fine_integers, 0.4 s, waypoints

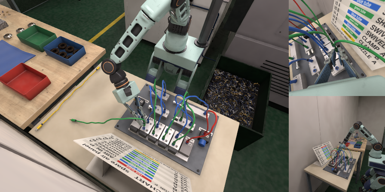R 559 69 972, 24 66 -71, 94 -34 0, 11. Base. Camera 860 223 1651, -51 -25 -82, -49 87 4
55865,6924,97182,-20935,-14714,-8601,1054,0,0,0

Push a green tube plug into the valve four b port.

55807,6910,96623,-20960,-14695,-8622,0,1,-4,0
